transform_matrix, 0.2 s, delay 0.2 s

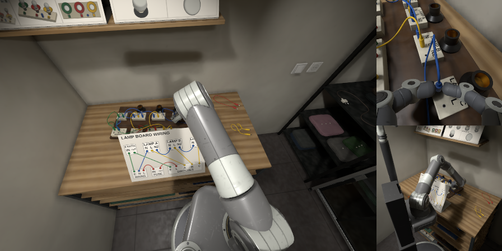R 616 450 65, 8 74 -66, 99 -11 0, 9, tips 0 -18 157, 30 125 157, 0 15 159, -30 121 161. Base. Head 16 55. Camera 9 177 876, 55 16 -82, 27 -96 0
matrix: 0.074 0.994 0.084 0.616 0.660 -0.112 0.743 0.450 0.748 0.000 -0.664 0.065; gripper: 0.009; thumb: 0.000 -0.018 0.157; index: 0.030 0.125 0.157; middle: 0.000 0.015 0.159; ring: -0.030 0.121 0.161
base: 0.000 0.000 0.000
head: 0.276 0.961

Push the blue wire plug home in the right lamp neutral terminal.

matrix: 0.065 0.994 0.092 0.618 0.575 -0.113 0.810 0.452 0.815 0.000 -0.579 0.083; gripper: 0.010; thumb: 0.000 -0.018 0.158; middle: 0.000 0.016 0.159; ring: -0.030 0.123 0.158
head: 0.274 0.961
